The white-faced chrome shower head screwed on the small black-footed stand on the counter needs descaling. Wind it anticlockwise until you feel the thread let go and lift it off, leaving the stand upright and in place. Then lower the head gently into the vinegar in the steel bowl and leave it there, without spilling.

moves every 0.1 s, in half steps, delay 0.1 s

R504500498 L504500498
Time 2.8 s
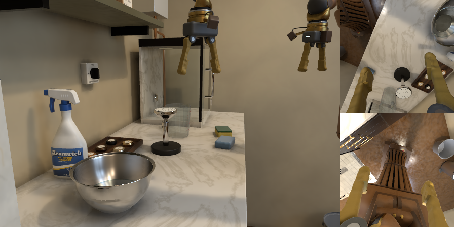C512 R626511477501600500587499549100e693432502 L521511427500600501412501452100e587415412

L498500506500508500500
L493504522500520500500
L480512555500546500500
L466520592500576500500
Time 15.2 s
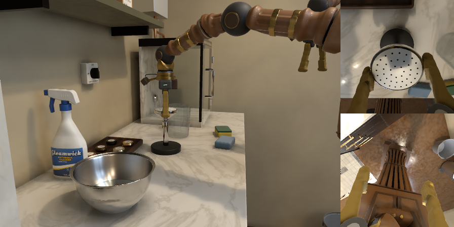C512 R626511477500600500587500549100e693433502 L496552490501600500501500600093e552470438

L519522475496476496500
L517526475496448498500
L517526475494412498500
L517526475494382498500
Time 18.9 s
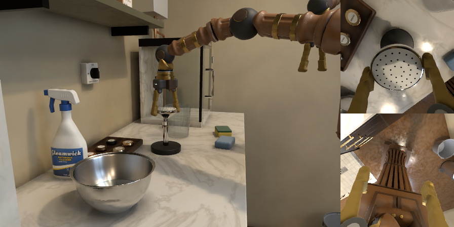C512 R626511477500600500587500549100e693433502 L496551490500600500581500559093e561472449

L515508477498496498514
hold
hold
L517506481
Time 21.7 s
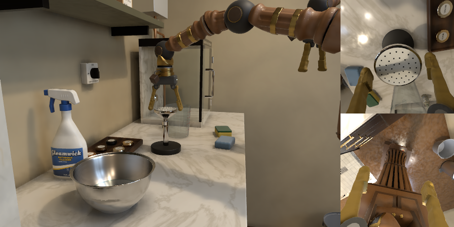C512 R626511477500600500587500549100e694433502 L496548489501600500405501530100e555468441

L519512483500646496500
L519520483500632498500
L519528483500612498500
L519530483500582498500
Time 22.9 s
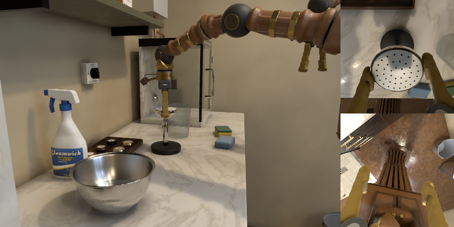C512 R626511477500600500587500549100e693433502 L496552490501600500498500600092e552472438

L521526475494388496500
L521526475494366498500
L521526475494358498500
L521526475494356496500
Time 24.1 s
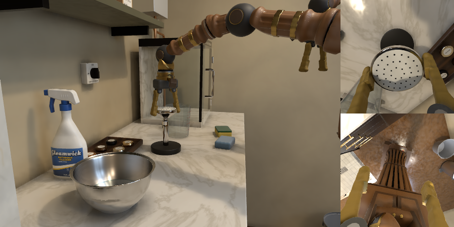C512 R627511476500600500587500549100e693433502 L496551490499600501423500436092e556471443

L519528473494354494500
L517528473496354494500
L517528473496354494500
L517526473496354496500
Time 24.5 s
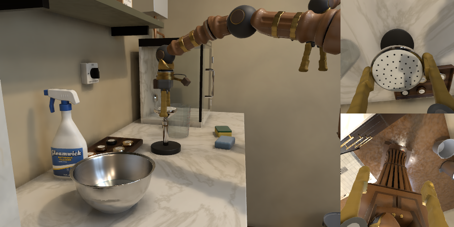C512 R627511477500600500587500549100e693433502 L496551490499600500496500400092e557472445

L517526471496354496500
L515526471496354496500
L515526471496354496500
L515526471494354496500
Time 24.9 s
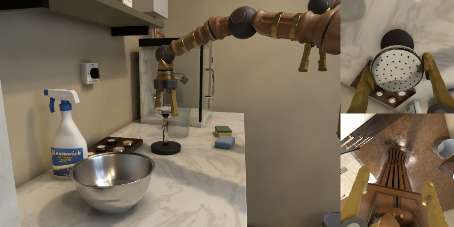C512 R626511477500600500587500549100e693433502 L496551490500600500572500431092e558472446

L515526471494354496500
L515526471494354496500
L515524469494360496500
L517520469496386496500
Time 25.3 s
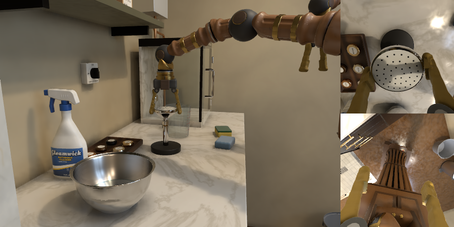C512 R627511476500600500587500549100e693433502 L496551490500600500600500507092e559474448

L517518469496416496500
L517516469496450496500
hold
hold
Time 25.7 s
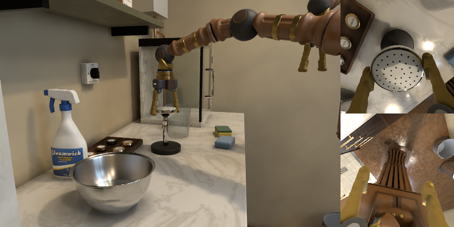C512 R626511477500600500587500549100e693433502 L496551490500600500582500557092e560473449

hold
L517508477500498498500
hold
hold
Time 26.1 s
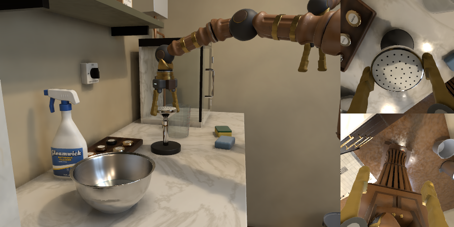C512 R626511477500600500587500549100e693433502 L496551490500600500581500559092e560473449

L515508477
hold
L515508477498496498514
hold
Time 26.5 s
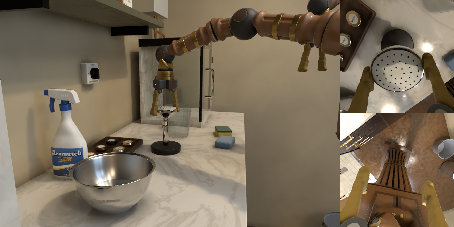C512 R626511477500600500587500549100e694433502 L496551490500600500581500559092e561472449

hold
hold
L517504479498502496500
L517498475496514494500
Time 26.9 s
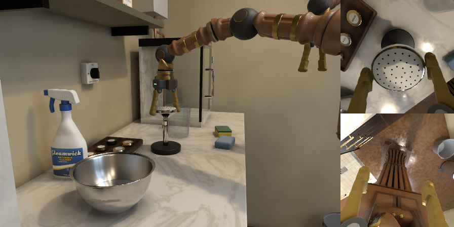C512 R626511477500600500587500549100e694433502 L495551490500600500581500559100e561472449

L517492473498540494500
L519490473498574494500
L519490475500604496500
L519496477500626496500
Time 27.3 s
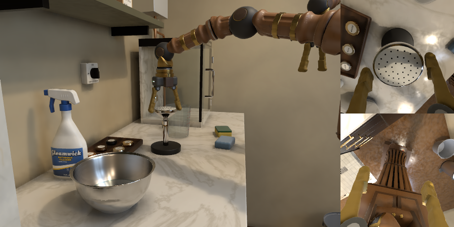C512 R626511477500600500587500549100e694433502 L495548489501600499595500532100e560471448

L519504477500638496500
L517510477500644496500
L517510477500648496500
L517510479500648496500
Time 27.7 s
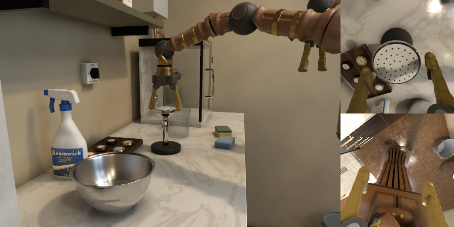C512 R626511477500600500587500549100e694433502 L495547489500600500588500452100e559469446

L519508479498648496500e484562501
L519508479498648496500
L521510481498648496500
L521510481500648494500
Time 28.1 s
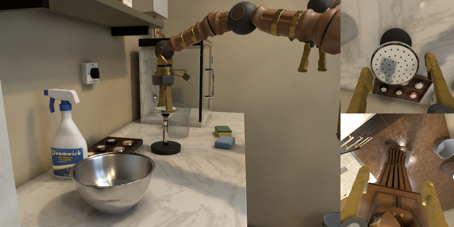C512 R626511477501600500587500549100e694433502 L495547489500600500518500402100e558469444

L519510479500648494500
L519508479500648494500
L519508481500650496500e488556509
L521508483500650496500
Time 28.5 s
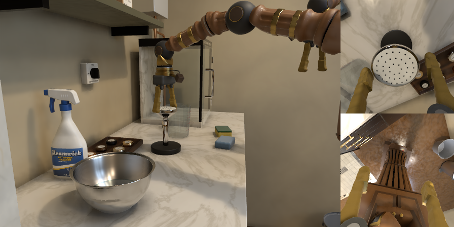C512 R626511477500600500587500549100e694433502 L496548489501600500435500424100e556469442

L521508483500650496500
L521508481500648496500
L519508481500648496500
L519508481500650496500
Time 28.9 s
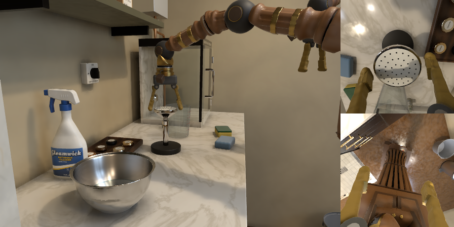C512 R626511477501600500587500549100e693433502 L496548489501600500400501504100e555468441

L519508483500650496500
L519510483500650496500
L519514483500642496500
L519520483500628496500
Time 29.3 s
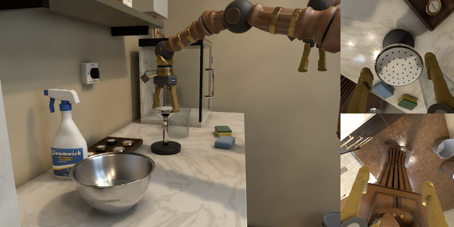C512 R626511477500600500587500549100e693433502 L496548489501600499440501580100e553468439

L519526483500604496500e499574522
L519530483500574498500
L519528483500546498480
L521524481
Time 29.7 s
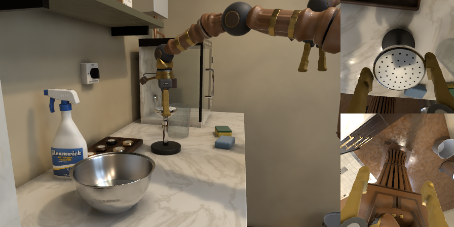C512 R626511477500600500587500549100e693433502 L496551489501600500495500600100e552470439

hold
hold
L519518473494492498500
L519522473494474498500
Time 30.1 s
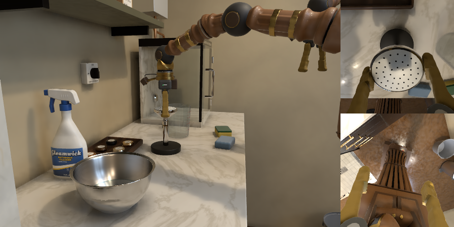C512 R626511477500600500587500549100e693432502 L496552490501600501501499600093e552471439

L519524473494446498500
L519526473494408498500
L519526473494380496500
L519526473492364496500
